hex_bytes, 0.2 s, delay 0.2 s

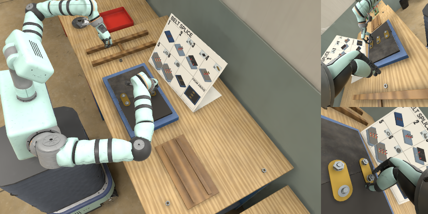R -38 977 741, 0 100 -1, 54 1 84, 19, tips 13 17 104, 13 61 105, 6 37 62. L -276 883 965, -1 100 0, -78 -1 63, 0, tips 11 -47 100, 16 -33 102, 4 -37 103. Base. Camera 1887, 0 83 55, 100 0 0

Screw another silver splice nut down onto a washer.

8047FE7FE8197FB2FDC28800800800800800800800800800800800800800800800FFF800800800800800800800800800800800800
